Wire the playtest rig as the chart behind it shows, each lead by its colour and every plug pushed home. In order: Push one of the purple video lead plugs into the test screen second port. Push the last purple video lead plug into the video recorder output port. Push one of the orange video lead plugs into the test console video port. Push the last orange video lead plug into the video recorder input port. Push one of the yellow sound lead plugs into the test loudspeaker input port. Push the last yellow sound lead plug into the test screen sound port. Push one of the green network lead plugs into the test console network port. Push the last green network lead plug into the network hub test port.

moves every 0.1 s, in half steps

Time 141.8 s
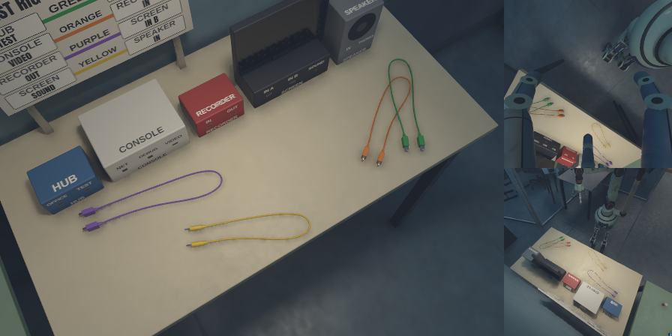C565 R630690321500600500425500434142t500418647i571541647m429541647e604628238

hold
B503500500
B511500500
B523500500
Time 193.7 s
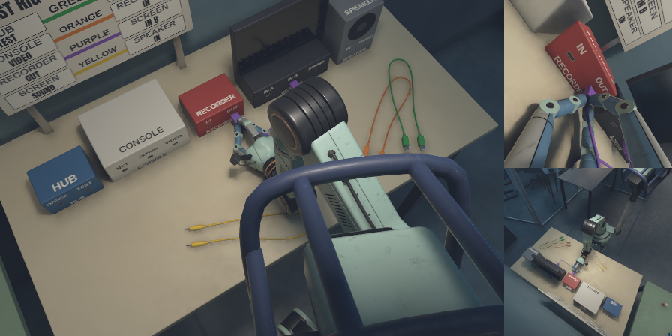C565 R486767408449520584569451553007t500488646i510506646m490505646e517668354

R487500514
R487498516
hold
Rt500501500
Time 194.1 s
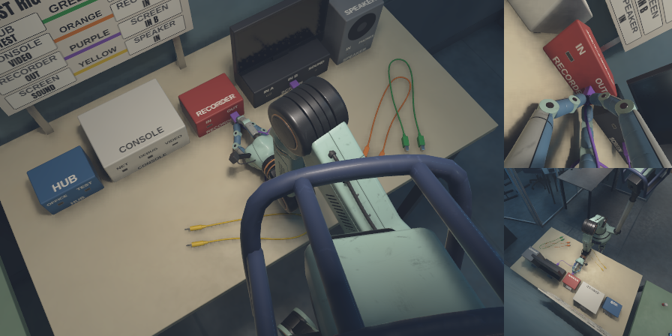C565 R485767409450520584569451553008t500488647i511506647m489505646e517668354

Rt500501500m501502502
R489500511503498501500
hold
Rm501502502
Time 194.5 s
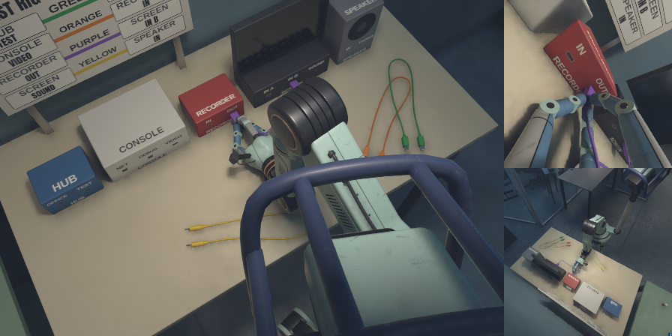C565 R485767409450520584569451553008t500488647i511506647m490505646e517668354

Rt500495500i505503500m495506503
R492498506t500489499i508505499m491509502
R496498500m489510502
R501500493t500495500i504503500
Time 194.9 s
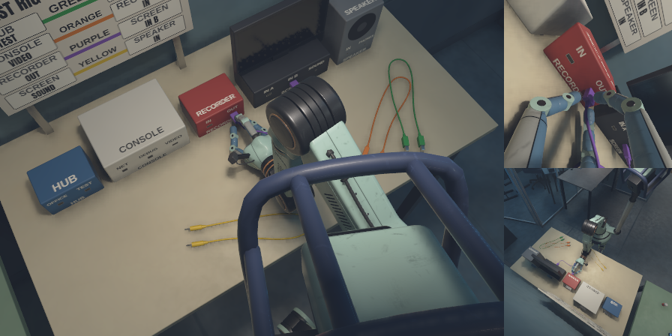C565 R484767409449519584569451553026t500478646i517510646m482513648e516668354

R506500482497500499500m498500499
R503500477491500495500m501497499
R497498477485500491500t500501500
R492494477480500489500m502498499
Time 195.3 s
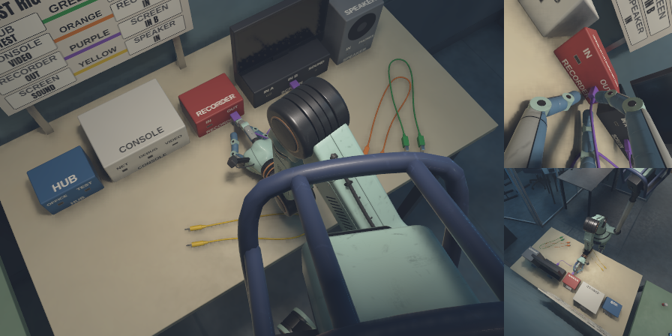C565 R485767405450526583567452556027t500478647i518510647m481511647e517664351

R492488475479500487500
R494472472485500489500m501499500
R498456470491500495500m501499500
R500452474495500498500
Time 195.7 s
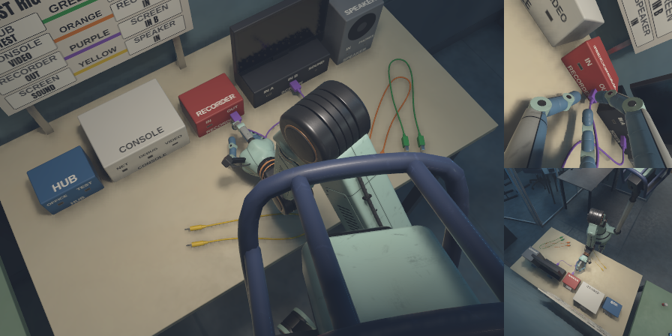C565 R484761398452538579564454561025t500479647i518510647m482510647e521652341

R499458478
R499474487m500501500
hold
hold
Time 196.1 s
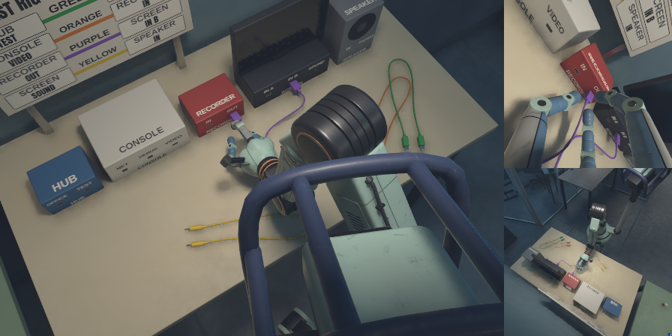C565 R484756396452539579564454562025t500479647i518510647m482510647e525646334

hold
R503480497i501500500m499500500
R509460496500498496500
R522448510494498485500
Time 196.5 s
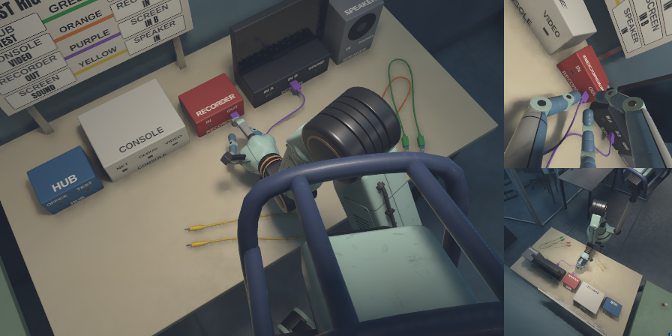C565 R485751395453541578562453563026t500479647i519510647m482510647e529642331

R534444529488500477500
R547446543484500472500
R551452548481500471500
R549460549479500472500
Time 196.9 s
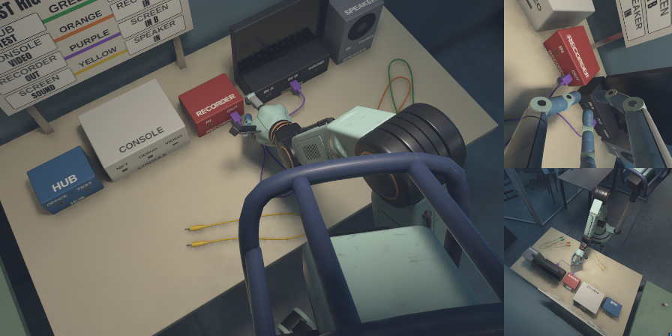C565 R495740405462558572552449569026t500479647i519511647m481510647e543633318

R546470546477500473500
R543480538476498475500
R540488528478498479500
R543492525479498481500
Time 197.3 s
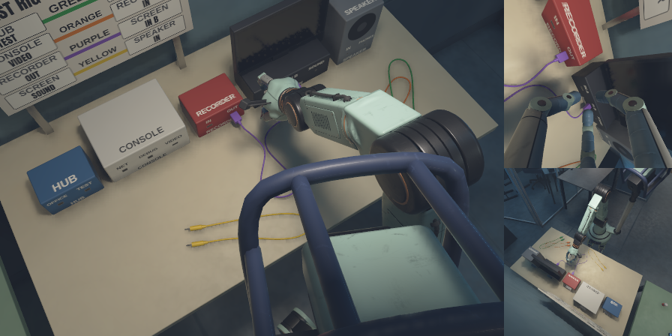C565 R504736412473575560542453577026t500479647i519511647m481510647e547631315

R544492522477496482500
R549494523472494481500
R558498523467494479500
R568502521462492477500
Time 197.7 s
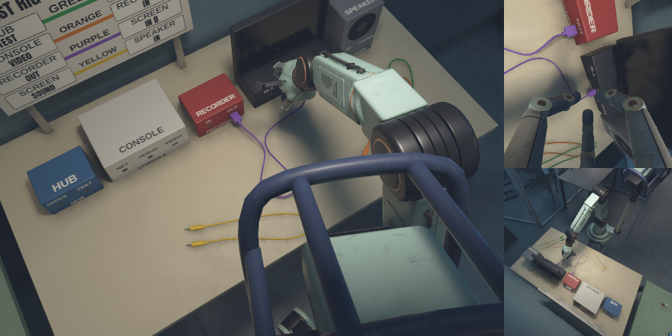C565 R516736416483590541532466588026t500479647i519511647m481510647e548632319

R572506517456490480500
R575512512451490482500
R577518508447490483500
R578524504445490489500
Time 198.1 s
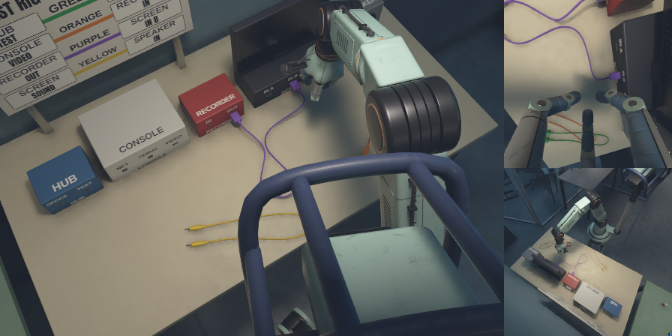C565 R533738417493600504521497598026t500479647i519511647m481510647e548638334

R576528500445492493500
R578534495446492495500
R580540488445494499500
R577544482444494502500
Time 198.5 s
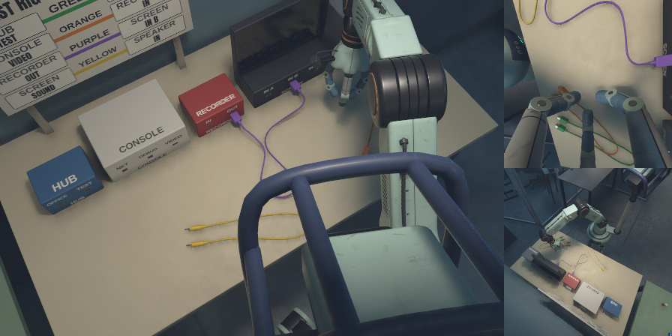C565 R550745414495593464516536592026t500479647i519511647m481510647e552651354

R571546478444496507500
R560548478447498509500
R553550477450498511500
R544548475457500507500
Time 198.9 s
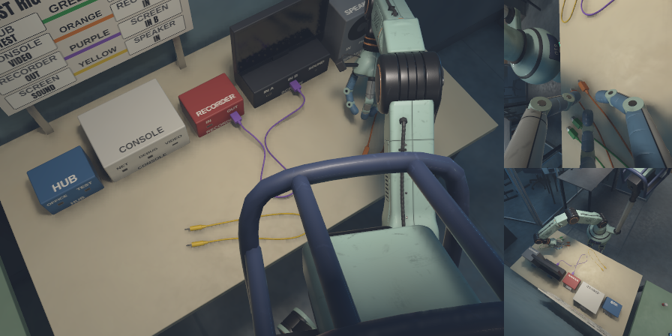C565 R561754409490575435511566575026t500479647i519511647m481510647e560670371

R535544474467502505500
R521536478480502504500
R508526483489500500500
R502516490494500501500
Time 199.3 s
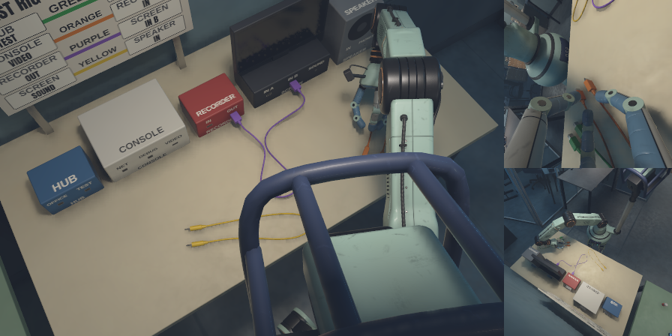C565 R566761404488562423510578561026t500479647i519511647m481510647e564680377

hold
hold
hold
R497510488
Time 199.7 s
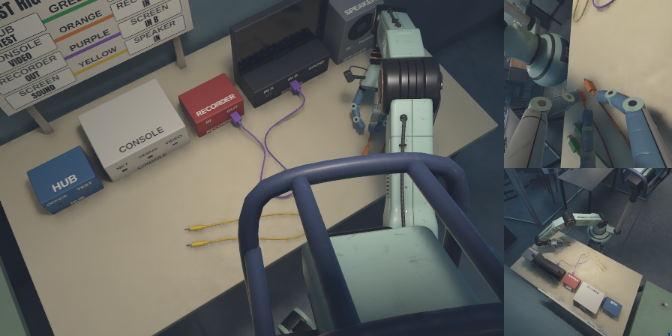C565 R566762404487562422510579561026t500479647i519511647m481510647e564681377

R495518478
R495522467499498498500
R495526463
R495524467
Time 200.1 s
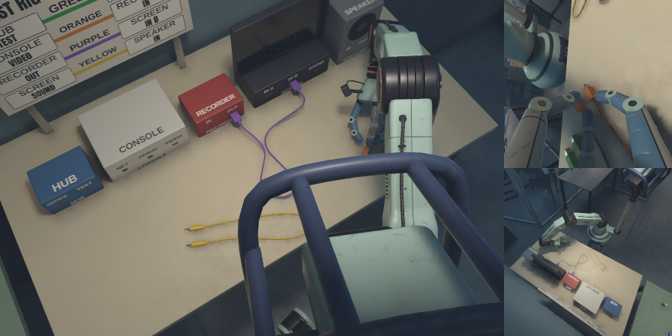C565 R565767397488561422510579561026t500479647i519511647m481510647e563678376

R495518474
R496516480
R496512486
R498508494
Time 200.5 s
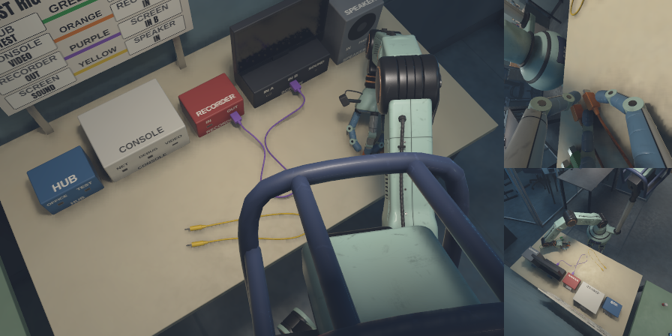C565 R564770393488561422510579561026t500479647i519511647m481510647e562677375

Rt500506500i495497500m505497500
R499502503t500503499i498499499m502499499
Rt500505498i493497497m507497497
Rt500504500i496498500m504498500
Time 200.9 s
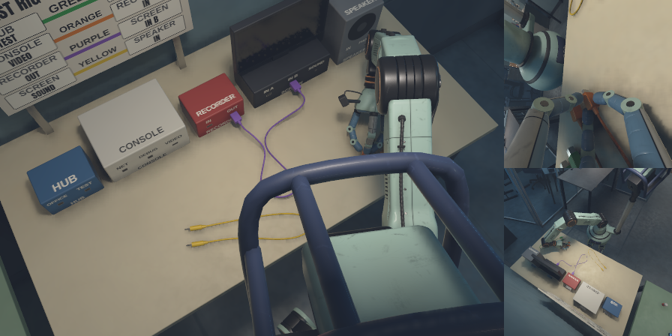C565 R564771393488561422510579561016t500484645i514508645m486508645e562677375

R501500502t500503501m502499501
R501502502t500502501i503502501m497501501
Rt500504500
R500502500t500503499i495497498m505497498
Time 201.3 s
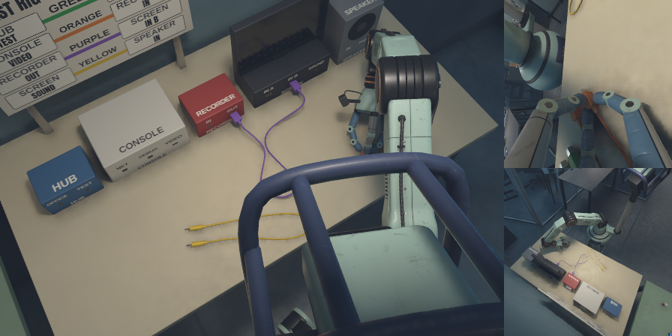C565 R564771393488561422510579561016t500487647i516509646m485508646e562677376

R500502500t500504498i491495497m509495497
hold
Rt500505497
R498496501t500506497i492497497m507497497
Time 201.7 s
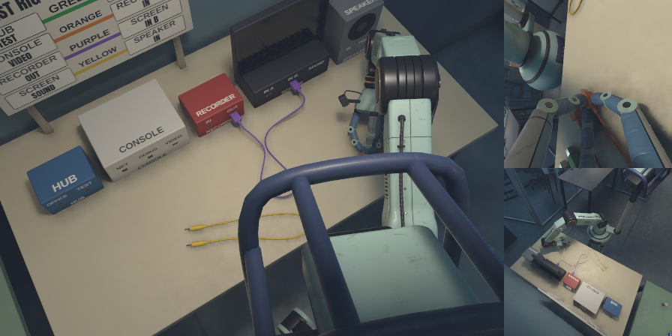C565 R564771393488561422510579561010t500488646i512506646m488506646e562678376

R498488501t500506497i491496496m508496496
R500480500t500506497i490495495m510496495
R502476499i489494494m511495494
R502472499t500505498i488494493m512495493
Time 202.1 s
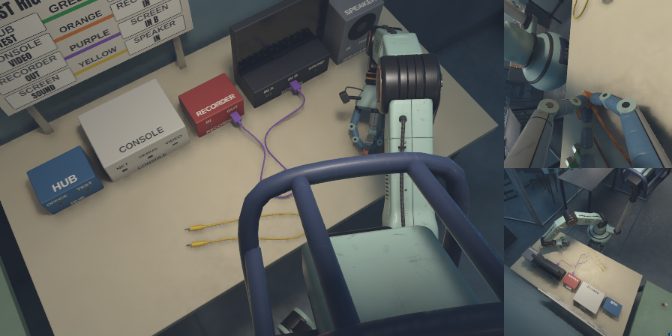C565 R564767393488562422510579561007t500491644i512506646m488505645e562675374

R502472499i487494492m513495493
R499482498
hold
R500498500i487495493
hold
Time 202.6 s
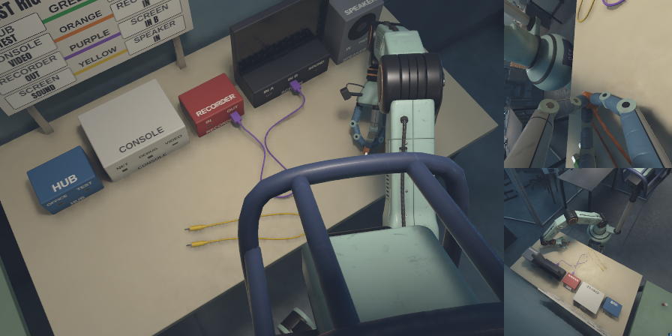C565 R564763393488562422510579561007t500491645i512505645m489505645e562673373

hold
hold
R496484500508502499500
R488468498516506497500
R477462492526514495500
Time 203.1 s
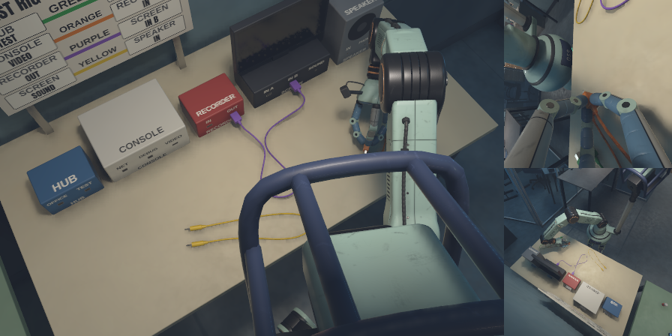C565 R563760393487566426512575565007t500491645i512505645m489505645e561668370

R467466488533520495500i486495492m513497493
R459470485539524494500
R454476483541526493500
R448480481541526493500t500504498m514496493
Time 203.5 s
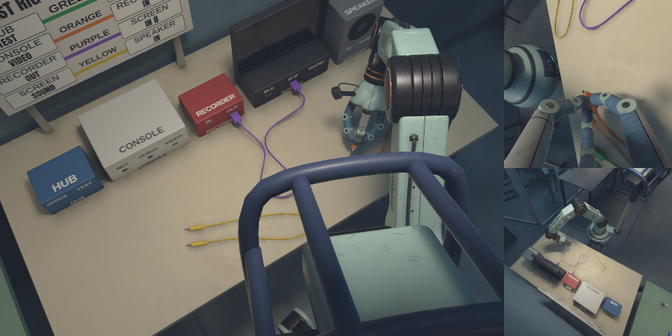C565 R556755391481582446525557578007t500491645i512505645m489505645e558649353

R445484482541528493500
R440488482541528495500
R436490482542528497500m514497493
R431492482541528500500
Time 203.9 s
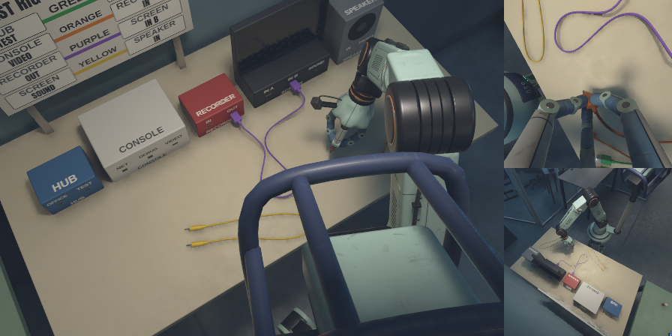C565 R543753388477595478544530585007t500491645i512505645m489505645e553636332

R426494480541530500500t500503498
R419498478540528502500i485495492
R412502477542528506500
R413504481538526508500t500503499
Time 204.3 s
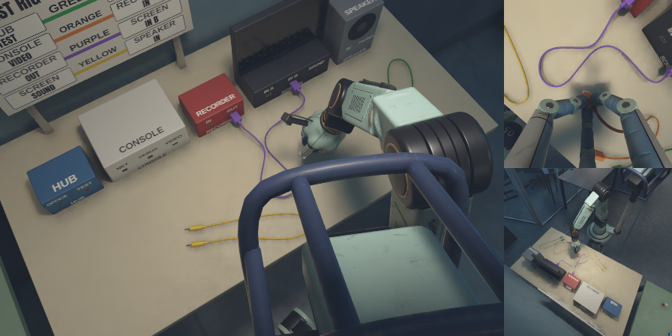C565 R526752384476596513562505579007t500491644i512505645m489505645e551630314

R417504483534522509500
R424504485528518510500
R429504487525514509500
R430506489523514508500
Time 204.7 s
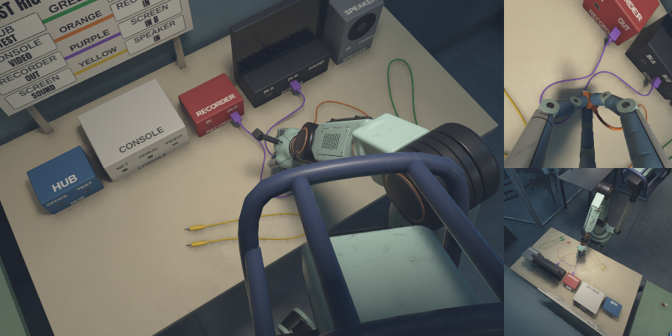C565 R508753381474587542575490566006t500491645i512505645m489505645e550629310

R426508490523514508500t500502499m515497493
R417512490525514509500i484496491
R406516488531516511500
R395518488537518510500m515497492
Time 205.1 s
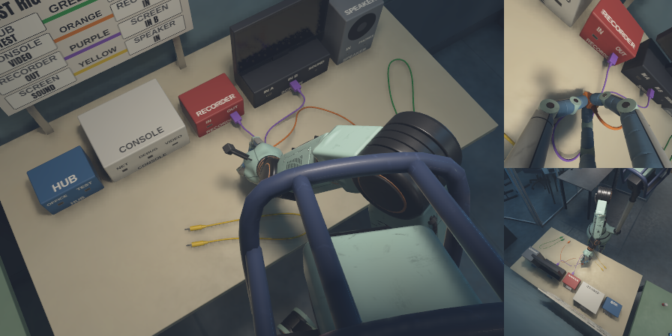C565 R490756380476576561583483554006t500491645i511505645m489505645e539633315

R392520492541520511500
R391522494545522513500
R394520496544524516500
R400520501543524519500
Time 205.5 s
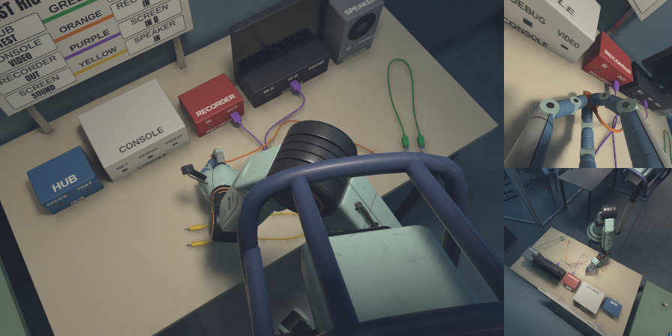C565 R468759379483551584592478532006t500491645i511505645m489505645e511647319

R407522507543524519500
R421522514537520519500t500501499
R436522519528516519500
R457518523516510513500
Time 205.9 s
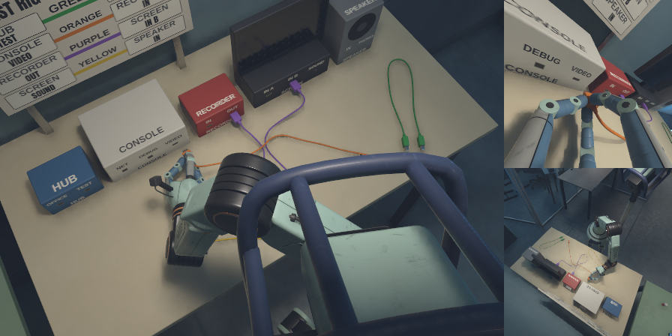C565 R452763381492528596598484513006t500491644i511505645m489505645e490667319

R474512520508506508500
R488506514
R496504506
hold
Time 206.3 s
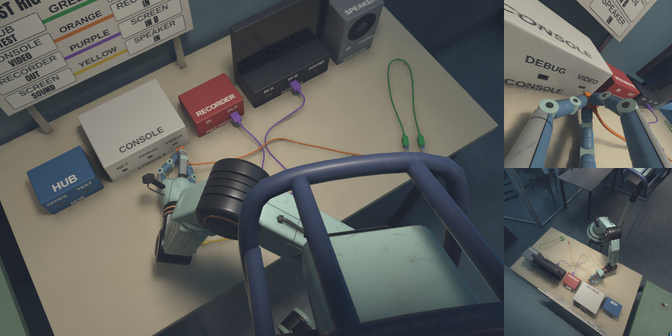C565 R447765385495522597599488508006t500490644i511505645m489504645e488672320

hold
R497504503501496502500t500503499i481495489m518496490
R496508506501494502500t500504498i480494488m519496489
R495506509501494502500
